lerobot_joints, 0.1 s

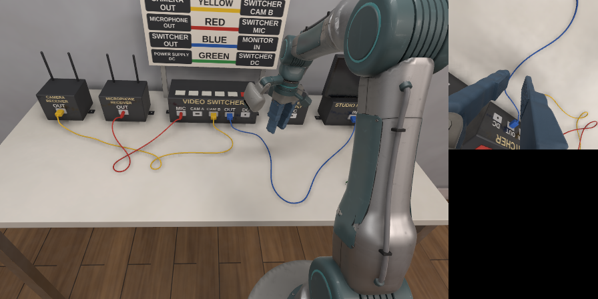R joints -22 22 100 7 61 -34, 502 223 107, -8 8 -99, -79 60 11, 27. Torso joints 34. Base. Camera -204 184 637, 71 19 -68, 31 -95 5
{"j1.pos": -22.4, "j2.pos": 22.3, "j3.pos": 99.7, "j4.pos": 6.8, "j5.pos": 60.5, "j6.pos": -33.9, "grip.pos": 29, "t1.pos": 34.5, "forward.pos": 0.0, "left.pos": 0.0, "turn_left.pos": 0.0}

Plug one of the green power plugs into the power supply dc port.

{"j1.pos": -20.4, "j2.pos": 21.8, "j3.pos": 100.9, "j4.pos": 6.5, "j5.pos": 61.6, "j6.pos": -43.5, "grip.pos": 29, "t1.pos": 34.5, "forward.pos": 0.0, "left.pos": -0.2, "turn_left.pos": 0.0}
